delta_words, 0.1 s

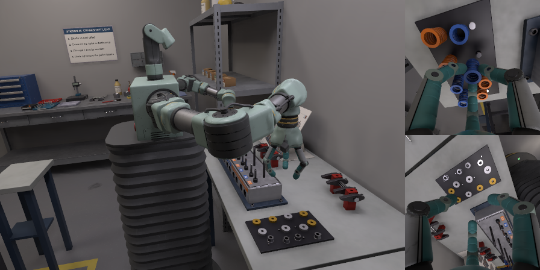R 233 390 715, 0 100 0, -64 0 77, 59, tips 0 -38 146, 32 19 146, -32 19 146. L 135 548 1490, 0 100 0, 44 0 -90, 23, tips 0 20 146, 17 -9 146, -17 -10 146. Base. Camera 625, -2 34 94, 100 6 0

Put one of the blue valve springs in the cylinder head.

R right 0 open 1t500500500i500500500m501500500 L left 7 up 52 near 23 ccw 1 close 15t500491496i487506493m513507493 B500500500
